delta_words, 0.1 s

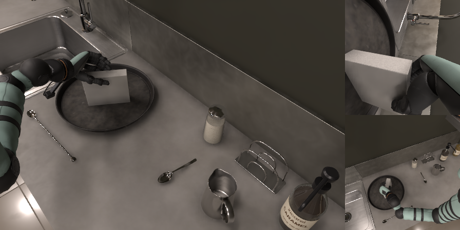R -215 619 739, 82 56 14, -17 0 99, 33, tips 15 20 125, 22 68 126, 5 68 126, -12 61 122, -31 61 109. Camera 733, 1 74 68, 100 -2 0

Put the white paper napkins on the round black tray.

R left 5 up 5 near 2 open 3t500498499i500504499m500504499r499506500l499505500
